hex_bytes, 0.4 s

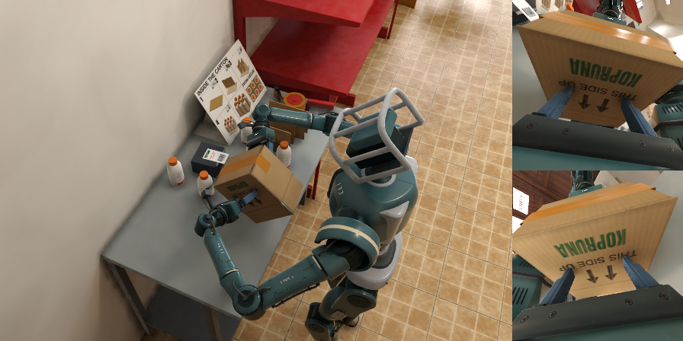R 0 1331 1115, -3 31 -95, -68 69 25, 88. L -57 1332 953, 58 31 75, 68 -69 -24, 88. Base. Camera 2432, -1 78 63, 100 1 0

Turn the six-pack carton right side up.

8027C87F790596CAAA33D8198278186DB95256832D800800800
